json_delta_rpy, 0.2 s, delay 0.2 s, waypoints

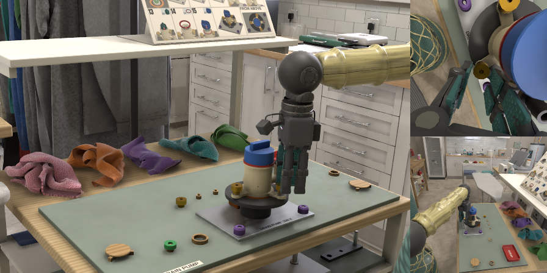R 543 -253 108, 0 0 -100, 74 -67 0, 31. Camera -42 660 533, 64 -71 -30, -73 -68 3

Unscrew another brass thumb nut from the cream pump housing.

{"arm": {"position": {"x": -5.7, "y": 12.9, "z": 0.5}, "rotation": {"roll": 0.0, "pitch": 0.0, "yaw": -47.3}}}
